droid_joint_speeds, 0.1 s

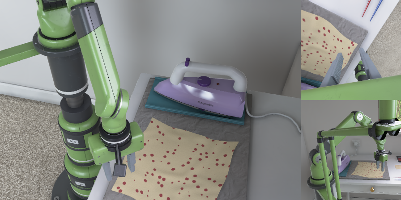R joints 5 51 90 -12 45 -11, 461 -43 78, 0 0 -100, -11 -99 0, 46. Camera 890 -212 769, -61 36 -70, 51 86 0

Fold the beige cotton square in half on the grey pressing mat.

[-0.01, 0.12, -0.02, 0.03, -0.11, 0.05, 0.56]
